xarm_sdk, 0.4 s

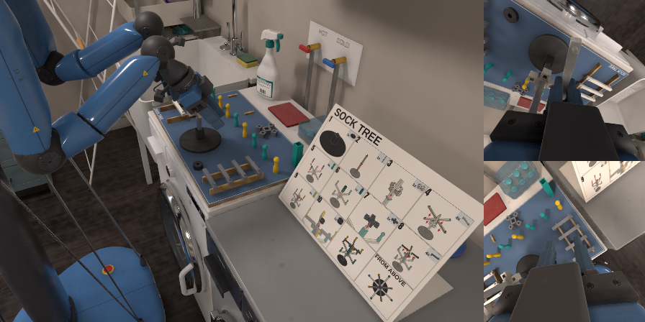R 479 -170 1070, 55 -17 -82, -43 -90 -10, 33. L 434 66 1037, 21 7 -97, -33 94 0, 11. Base. Camera 173 -928 1570, 35 71 -62, 90 -44 0
right.set_servo_cartesian([479.3, -169.5, 1070.2, -173.1, -34.3, -29.2])
right.set_gripper_position(302)
left.set_servo_cartesian([433.9, 66.2, 1037.4, -180.0, 13.0, -160.8])
left.set_gripper_position(99)
base.move(0.0, 0.0, 0.0)

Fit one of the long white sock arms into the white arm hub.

right.set_servo_cartesian([479.2, -169.5, 1070.1, -173.0, -34.3, -29.2])
left.set_servo_cartesian([432.3, 36.2, 1033.3, -180.0, 15.1, -178.9])
left.set_gripper_position(3)
base.move(0.0, -0.1, 0.0)
